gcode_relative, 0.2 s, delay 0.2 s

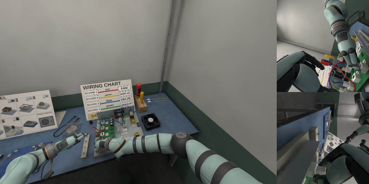R 422 249 57, 67 31 -68, -28 95 17, 10, tips 10 23 104, 13 52 105, 6 38 53. L 390 324 142, 70 -20 -68, -34 75 -57, 33, tips 13 -8 104, 13 -71 105, 5 -37 62. Base. Camera 121 5 643, 82 3 -57, 3 -100 0

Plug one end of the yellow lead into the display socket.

T1 G91 G1 X-9.4 Y-5.5 Z6.9 A0.0 B0.0 C0.0 S22.3
T1 M100 (thumb) -0.6 -0.9 -0.3
T1 M100 (index) 0.0 3.4 -0.3
T1 M100 (middle) -0.5 0.0 1.8
T2 G91 G1 X0.0 Y0.0 Z0.0 A0.0 B0.0 C0.0 S33.4
